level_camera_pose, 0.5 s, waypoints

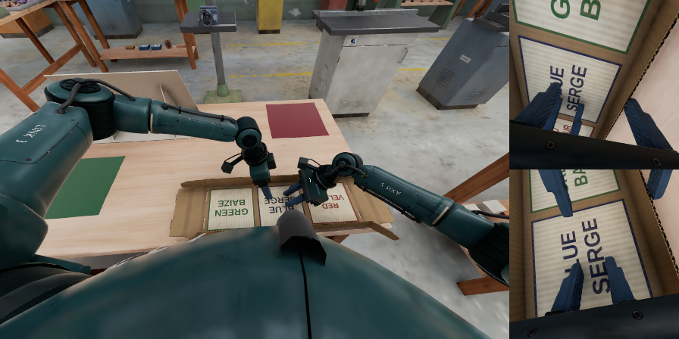R 110 546 309, -63 78 -4, -6 0 100, 29. L 39 508 339, 28 96 -6, -8 8 99, 82. Base. Head 10 52. Camera 564, 0 79 62, 100 0 0
R527636327437578496494500600029 L510627335528596494492508599082 B500500500 E500500

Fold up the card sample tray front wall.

R528640327439579497495500600030 L511628330519597486494515599080 E499500
